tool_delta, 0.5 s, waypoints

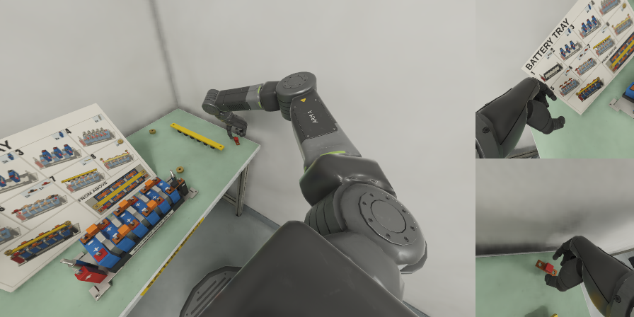R 16 498 598, 0 100 0, 94 0 34, 22, tips 15 21 124, 15 72 126, 6 43 74, -10 40 66, -21 39 60. L -513 319 13, 1 100 0, 64 -1 -77, 24, tips 15 -19 124, 15 -74 125, 6 -43 74, -10 -40 66, -21 -39 59. Base. Head -42 45. Camera 532, 3 74 67, 100 -4 0

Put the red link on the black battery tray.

R499501517500500499488t500508500i500490500m500500500r500500500l500500500 L499500500500500500499t500499500i500500500m500500500r500500499l500500500 B500500500 E501500
